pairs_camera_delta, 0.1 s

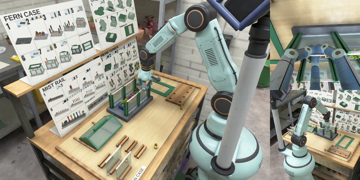R 57 -4 1205, -4 79 62, -94 18 -30, 1, tips 0 -6 146, 6 3 146, -10 6 147. Base. Camera 810, 0 -82 -57

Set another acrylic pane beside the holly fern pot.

position x=+0 y=+1 z=+1 rotation rx=+0.0 ry=+0.0 rz=-0.1 grip=-1 thumb thumb_x=+0 thumb_y=+1 thumb_z=-1 index index_x=-4 index_y=-2 index_z=-2 middle middle_x=+4 middle_y=-3 middle_z=-2 | base forward=+0 left=+0 turn_left=+0.0
